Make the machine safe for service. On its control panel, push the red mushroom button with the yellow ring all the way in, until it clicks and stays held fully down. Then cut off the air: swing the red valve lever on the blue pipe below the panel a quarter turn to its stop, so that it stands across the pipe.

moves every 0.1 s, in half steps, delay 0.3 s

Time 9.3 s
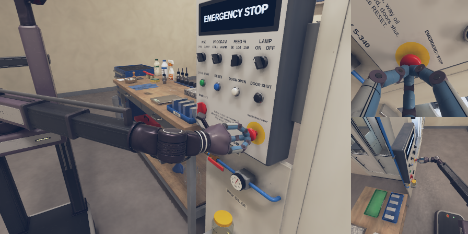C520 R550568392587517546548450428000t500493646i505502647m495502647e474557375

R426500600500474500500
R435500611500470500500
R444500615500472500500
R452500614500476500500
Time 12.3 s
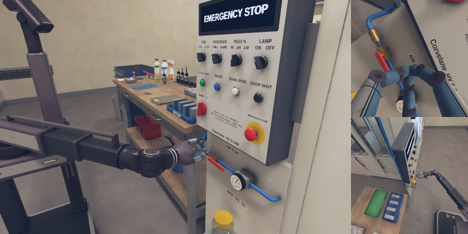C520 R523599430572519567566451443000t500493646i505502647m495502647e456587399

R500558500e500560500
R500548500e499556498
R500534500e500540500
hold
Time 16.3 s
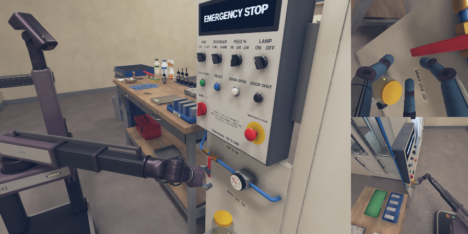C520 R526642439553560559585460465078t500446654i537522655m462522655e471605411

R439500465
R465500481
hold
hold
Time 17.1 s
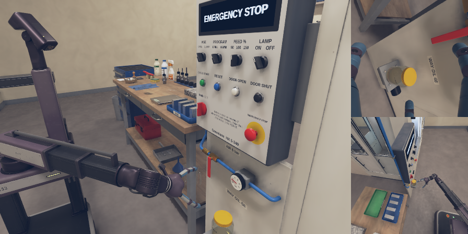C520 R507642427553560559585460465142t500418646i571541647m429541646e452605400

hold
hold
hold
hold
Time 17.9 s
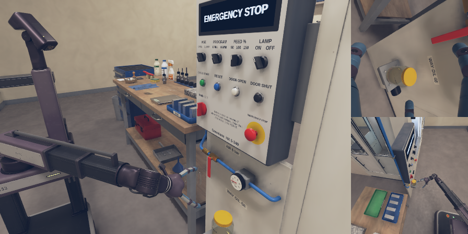C520 R507642427553560559585460465142t500418646i571541647m429541646e452605400

hold
hold
hold
hold
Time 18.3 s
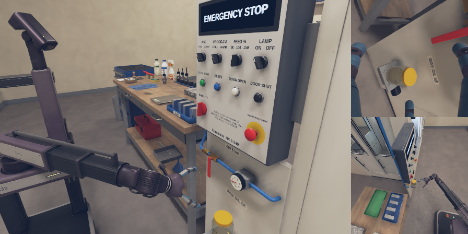C520 R507642427553560559585460465142t500418646i571541647m429541646e452605400

hold
hold
hold
hold
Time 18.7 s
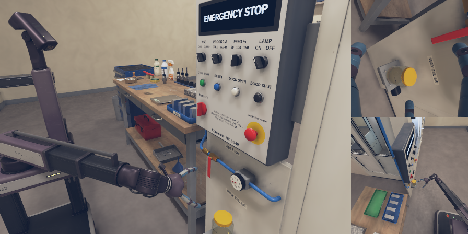C520 R507642427553560559585460465142t500418646i571541647m429541646e452605400

hold
hold
hold
hold
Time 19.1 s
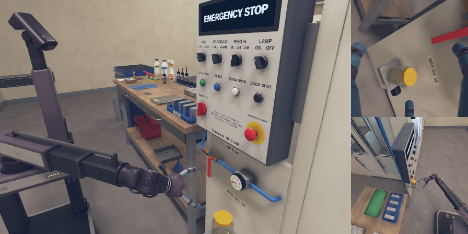C520 R507642427553560559585460465142t500418646i571541647m429541646e452605400

done
